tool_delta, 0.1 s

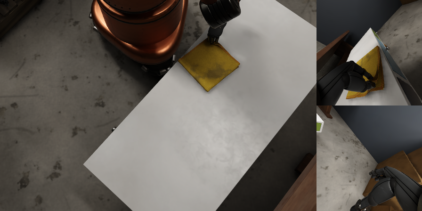R -533 969 687, 1 100 0, -66 1 -75, 81, tips 13 -10 103, 18 89 104, 3 90 105, -11 90 102. L 173 1205 617, -4 99 -12, 38 13 92, 0, tips 7 -34 105, 14 -44 105, 5 -37 56, -8 -35 50. Camera 1678, -3 96 27, 100 3 0

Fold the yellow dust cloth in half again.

R500500500 L503513498500500500512t506513499i498486500m500500505r500501506
